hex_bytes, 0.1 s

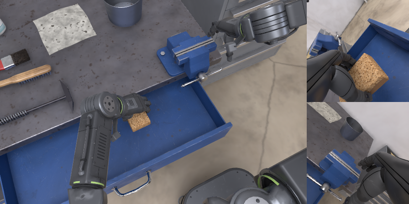R 190 588 471, 0 100 0, -44 0 90, 81, tips 13 -10 103, 18 89 104, 3 89 105, -11 90 102, -24 88 86. L -55 760 331, -7 99 14, -90 0 -44, 57, tips 13 -5 104, 18 -74 105, 3 -74 105, -11 -74 102, -23 -73 92. Camera 955, 0 90 44, 100 0 0

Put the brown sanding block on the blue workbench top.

80080080080080080000080080080080080080080080080080080080080080080077B7CF8148008008007A6800800800800800800800800800800800800800800800
